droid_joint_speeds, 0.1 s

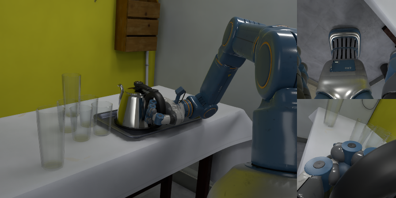R joints 93 62 13 68 56 95 -78, 257 -584 68, 86 51 -2, 49 -81 32, 0, tips 0 7 96, 18 -8 102, -19 -5 106. L joints -38 46 -13 56 -8 88 119, 514 -46 361, 0 0 -100, 0 -100 0, 115, tips 0 72 116, 15 -71 117, -15 -71 117. Torso joints 130. Camera 276 328 387, -2 -96 -28, -100 0 5

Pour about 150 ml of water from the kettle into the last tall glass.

[0.03, 0.05, 0.11, -0.01, 0.04, -0.07, -0.44, 1.00, 0.000, 0.000, 0.000, 0.000, 0.000, 0.000, -0.003, -0.016, -0.012, -0.01, -0.01, 0.00, 0.01, 0.00, 0.00, 0.00, 0.00, 0.000, 0.000, 0.000, 0.000, 0.000, 0.000, 0.000, 0.000, 0.000, 0.000]
